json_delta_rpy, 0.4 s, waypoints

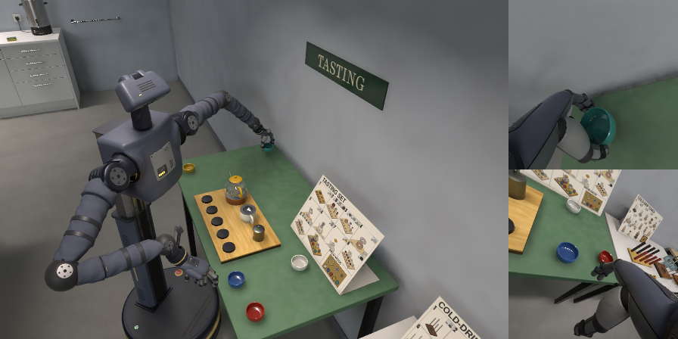R 388 -215 103, 0 0 -100, 95 31 0, 87, tips 15 -4 124, 24 98 125, 6 98 125, -10 40 66, -21 39 59. L 209 859 61, 0 0 -100, -32 -95 0, 61, tips 15 -10 125, 24 -85 126, 6 -85 125, -10 -43 56, -22 -42 51. Base. Camera 919 -912 1186, -34 75 -56, 91 41 0

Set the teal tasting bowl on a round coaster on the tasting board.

{"right": {"position": {"x": -0.5, "y": -0.5, "z": 0.1}, "thumb": {"thumb_x": 0.1, "thumb_y": 0.1, "thumb_z": 0.0}, "index": {"index_x": 0.0, "index_y": 0.2, "index_z": 0.0}, "middle": {"middle_x": 0.0, "middle_y": 0.2, "middle_z": 0.0}, "little": {"little_x": 0.3, "little_y": 0.0, "little_z": 0.1}}, "left": {"position": {"x": 8.2, "y": -18.2, "z": 30.0}, "rotation": {"roll": 0.2, "pitch": 0.0, "yaw": -0.2}, "grip": 0.48, "thumb": {"thumb_x": 0.8, "thumb_y": -13.9, "thumb_z": -0.9}, "index": {"index_x": -0.5, "index_y": 7.4, "index_z": -0.1}, "middle": {"middle_x": 0.0, "middle_y": 8.2, "middle_z": -1.1}, "ring": {"ring_x": 0.0, "ring_y": -0.9, "ring_z": -0.4}, "little": {"little_x": 0.6, "little_y": 0.5, "little_z": 0.3}}, "base": {"forward": 0.0, "left": 0.0, "turn_left": -0.1}}
